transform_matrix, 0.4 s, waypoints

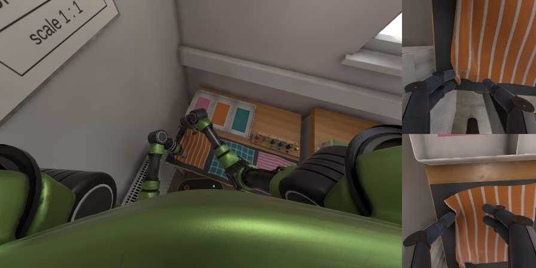R 484 55 56, 1 -1 -100, -34 -94 1, 47, tips 0 -33 146, 12 31 147, -12 31 147. L 320 126 57, 0 0 -100, -38 -92 -1, 47, tips 0 33 146, 12 -31 147, -12 -31 147. Base. Head -3 66. Camera 92 -2 877, 40 -2 -91, -5 -100 0
right matrix: 0.940 -0.341 0.006 0.484 -0.341 -0.940 -0.010 0.055 0.009 0.008 -1.000 0.056; gripper: 0.047; thumb: 0.000 -0.033 0.146; index: 0.012 0.031 0.147; middle: -0.012 0.031 0.147
left matrix: 0.924 -0.383 0.003 0.320 -0.383 -0.924 0.005 0.126 0.001 -0.006 -1.000 0.057; gripper: 0.047; thumb: 0.000 0.033 0.146; index: 0.012 -0.031 0.147; middle: -0.012 -0.031 0.147
base: 0.000 0.000 0.000
head: -0.054 1.152

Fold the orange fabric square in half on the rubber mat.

right matrix: 0.936 -0.353 -0.003 0.474 -0.353 -0.936 -0.001 0.012 -0.003 0.002 -1.000 0.061; gripper: 0.071; thumb: 0.000 -0.045 0.146; index: 0.012 0.044 0.147; middle: -0.012 0.044 0.147
left matrix: 0.935 -0.356 0.002 0.314 -0.356 -0.935 -0.003 0.073 0.003 0.002 -1.000 0.062; gripper: 0.070; thumb: 0.000 0.045 0.146; index: 0.012 -0.044 0.147; middle: -0.012 -0.044 0.147
head: -0.055 1.150
